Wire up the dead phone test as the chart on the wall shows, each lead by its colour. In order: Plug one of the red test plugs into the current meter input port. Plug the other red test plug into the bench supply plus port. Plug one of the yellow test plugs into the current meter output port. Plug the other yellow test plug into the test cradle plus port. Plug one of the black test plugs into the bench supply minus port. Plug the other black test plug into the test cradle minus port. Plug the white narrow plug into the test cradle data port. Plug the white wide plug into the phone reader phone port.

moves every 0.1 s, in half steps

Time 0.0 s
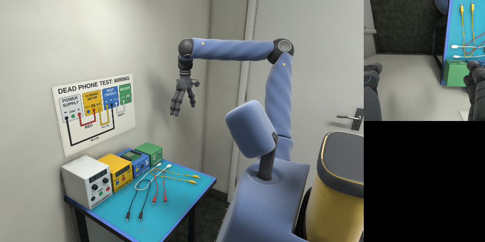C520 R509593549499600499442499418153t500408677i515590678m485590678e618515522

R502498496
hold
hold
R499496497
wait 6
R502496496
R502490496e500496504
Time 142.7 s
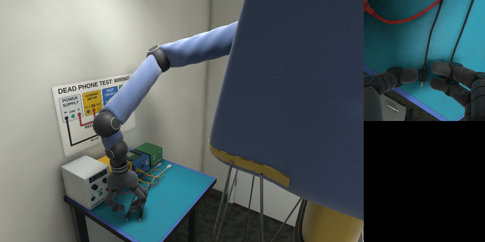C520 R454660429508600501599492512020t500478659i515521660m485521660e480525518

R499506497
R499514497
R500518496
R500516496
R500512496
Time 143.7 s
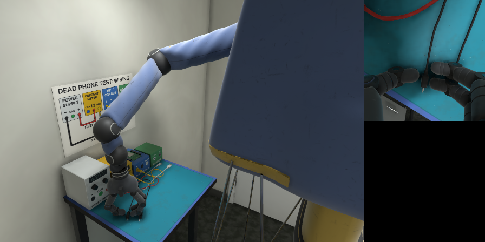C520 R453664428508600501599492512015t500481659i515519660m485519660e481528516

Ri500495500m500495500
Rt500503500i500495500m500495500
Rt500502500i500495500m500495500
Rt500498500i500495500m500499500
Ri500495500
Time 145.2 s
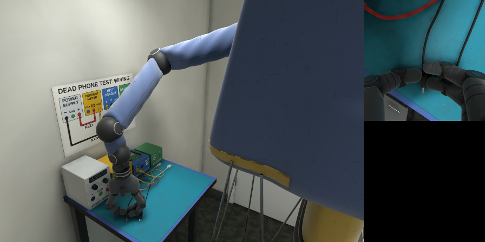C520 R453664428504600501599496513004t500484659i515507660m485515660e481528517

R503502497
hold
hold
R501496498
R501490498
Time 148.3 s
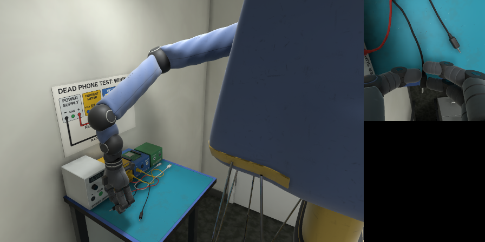C520 R446653426502600499571498430004t500484659i515507660m485514660e481526518

R482494496500538500500
R482496496500538500500e500508496
R482498496501538498500
R482498496500536500500e487482490
R482498496500536500500e487474490
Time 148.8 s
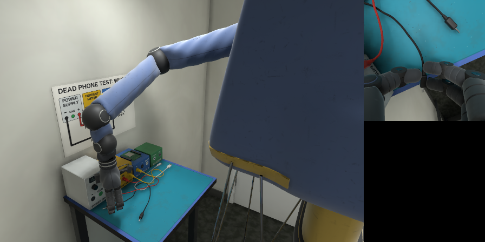C520 R441653425502600499542498409004t500484659i515507660m485514660e480526517

R481496498500538500500
R483496499500538500500
R483500503500536500500
R483500503500536500500
R483502503500536500500
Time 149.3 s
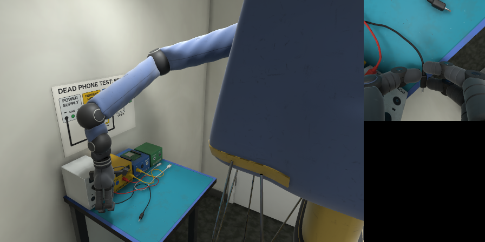C520 R436653426502600498509497400004t500484659i515507660m485514660e481528516

R484502502502534501500
R484500502502534501500e499510497
R484498502500532500500
R484500502500532500500e495492498
R485502504500530500500e490476493
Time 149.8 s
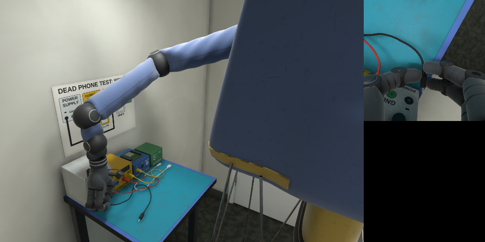C520 R432654427502600498478498402004t500484659i515507660m485514660e480529516

R488502503500530500500
R489502504500528500500
R491502505500526500500
R493500506500526500500e503506503
R494500504500524500500
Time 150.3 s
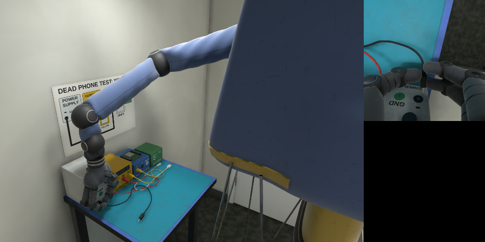C520 R429655429501600497454498411004t500484659i515507660m485514660e481529516

R492500503500522500500
R493500501500516500500
R495500502502508501500
R495498502
R497498501500502500500
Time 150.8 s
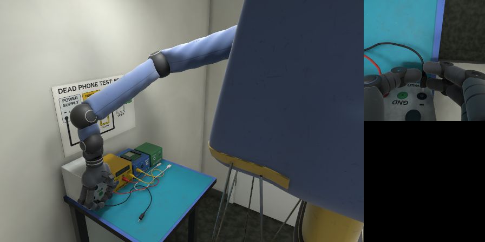C520 R427655430501600497446498416004t500484659i515507660m485514660e481530516

hold
hold
hold
R498498499503500503500
R497498501504502506500
R498498499
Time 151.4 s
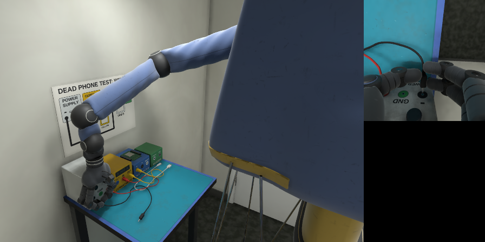C520 R427655431499600498445498417004t500484659i515507660m485514660e481530517

R498498499
R496498498
hold
hold
hold
R500498500
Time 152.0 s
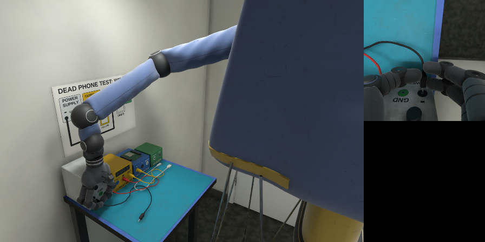C520 R426655431498600498444498417004t500484659i515507660m485514660e481530516

R499496502
R497496501
R496496498
R495498498
R494498499
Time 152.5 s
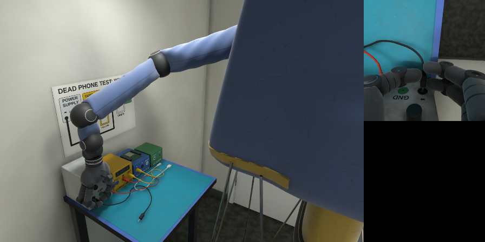C520 R425655431499600498444498417004t500484659i515507660m485514660e481530517

R496498500
R495498502
hold
hold
hold
R498498499502500501500
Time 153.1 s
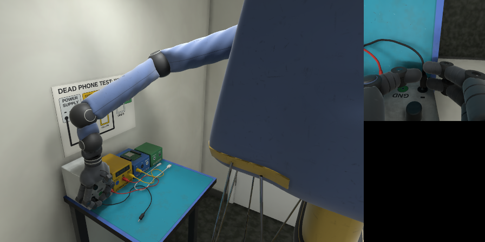C520 R424655432498600498444498417004t500484659i515507660m485514660e481530516

R496498500503500503500t500506497i500495497m500495498
R495498502i500494497
R494498504t500507496m500494497
R493498506501502503500
R490498507503502503500
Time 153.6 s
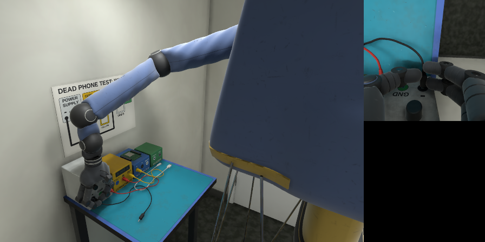C520 R424655432496600499444498417004t500484659i515507660m485514660e481530517

R490498507
R489498504503500503500
R492498503
hold
hold
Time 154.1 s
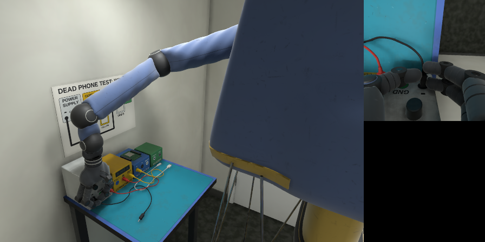C520 R423655433494600501444498417004t500484659i515506660m485514660e481529516

R496498500t500506497i500496498m500496498
R498498499t500505497
Rt500504498i500497499m500497499
R501500498
R503498497t500503499i500498499m500498499
R504498495
R507500494
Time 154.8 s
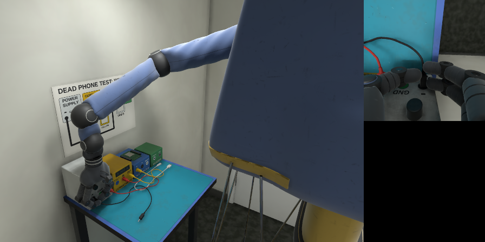C520 R423655433494600501444498417004t500484659i515507661m485514661e481530516

R510500493
hold
Rt500502499
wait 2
Ri500499499m500498499
Rt500499499i500505499m500501499
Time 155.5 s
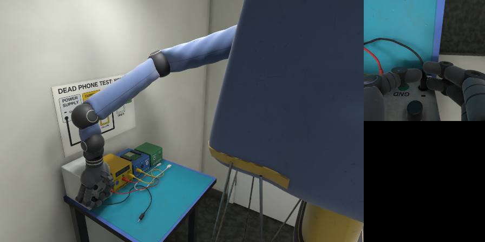C520 R424655433494600501444498417004t500484659i515507660m485515660e481530517

Rt500497500i500510500m500503500
Rt500496500i500511500m500504500
hold
hold
hold
